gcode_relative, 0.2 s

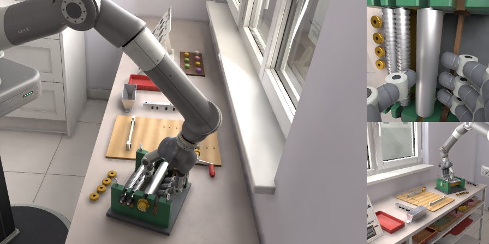R 592 152 103, -38 -6 -92, 91 15 -39, 31, tips 0 -28 176, 30 27 178, 0 26 178, -30 26 178. Base. Camera 961 -597 858, -32 78 -54, 89 44 10

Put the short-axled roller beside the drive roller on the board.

G91 G1 X0.0 Y0.0 Z0.0 A0.0 B0.0 C0.0 S30.0
M100 (index) 0.0 -4.3 0.0
M100 (middle) 0.0 -4.0 -0.1
M100 (ring) 0.0 -4.3 -0.1
